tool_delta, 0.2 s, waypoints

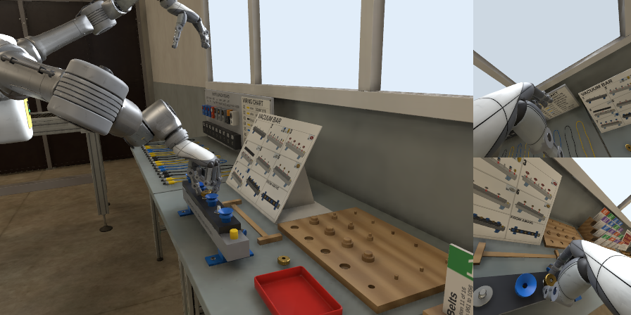R -98 319 917, 0 100 1, 96 0 -29, 12, tips 15 31 134, 17 70 136, 7 48 68, -11 47 60. L -158 -91 1338, 0 100 0, -84 0 -54, 104, tips 9 10 133, 25 -112 135, 6 -113 135, -11 -113 131. Camera 415, -1 24 97, 100 5 0

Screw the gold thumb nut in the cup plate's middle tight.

R500499500500499522488t501510498i502488497m500500500r500500500 L499501500500500500500
